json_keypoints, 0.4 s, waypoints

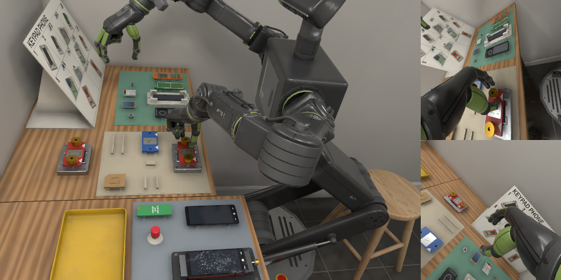R 531 0 221, 0 0 -100, 94 35 0, 62, tips 15 8 124, 24 85 125, 7 85 125, -10 41 66, -21 39 60. L 337 126 44, 0 0 -100, -57 82 0, 38, tips 15 -21 124, 23 -73 126, 6 -74 125, -10 -40 66, -21 -39 59. Camera 374 932 656, -11 -79 -60, -99 4 12
{"right": {"points": [531.4, -0.3, 340.8, 492.7, -14.7, 220.8, 570.0, 13.9, 220.8], "thumb": [15.4, 8.0, 124.1], "index": [23.8, 85.3, 125.3], "middle": [6.5, 85.4, 124.9], "ring": [-10.0, 40.6, 65.9], "little": [-21.4, 39.1, 59.5]}, "left": {"points": [337.3, 125.5, 163.9, 320.4, 149.4, 44.0, 353.5, 102.0, 43.9], "thumb": [15.1, -20.5, 124.3], "index": [23.3, -73.1, 125.5], "middle": [6.0, -73.5, 124.9], "ring": [-9.7, -40.4, 66.1], "little": [-21.3, -39.3, 59.2]}}

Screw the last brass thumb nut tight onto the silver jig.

{"right": {"points": [531.5, -0.5, 341.1, 492.0, -15.1, 221.3, 569.9, 12.8, 220.9], "thumb": [15.5, 7.7, 124.1], "index": [23.8, 84.9, 125.3], "middle": [6.5, 85.6, 125.0], "ring": [-10.0, 40.6, 66.0], "little": [-21.1, 39.2, 59.0]}, "left": {"points": [337.1, 125.6, 163.5, 322.7, 146.4, 43.7, 350.9, 105.9, 43.4], "thumb": [15.1, -25.5, 124.3], "index": [23.4, -68.1, 125.5], "middle": [6.0, -69.5, 124.9], "ring": [-9.8, -40.2, 65.4], "little": [-21.2, -39.3, 58.9]}}
